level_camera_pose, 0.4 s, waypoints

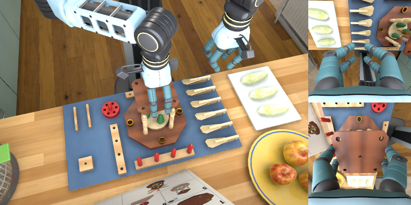R 0 546 354, -1 100 1, -25 -1 97, 109, tips 18 -62 132, 19 64 131, -19 64 131, -19 -61 131. L 183 509 431, 0 100 0, -97 -1 -25, 20, tips 19 18 131, 19 -18 131, -19 -17 131, -19 18 131. Base. Camera 738, 0 86 51, 100 0 0
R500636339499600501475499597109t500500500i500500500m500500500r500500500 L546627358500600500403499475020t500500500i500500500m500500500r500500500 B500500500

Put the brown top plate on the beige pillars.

R500639339499600501475499597094t500508502i500486504m500485504r500516503
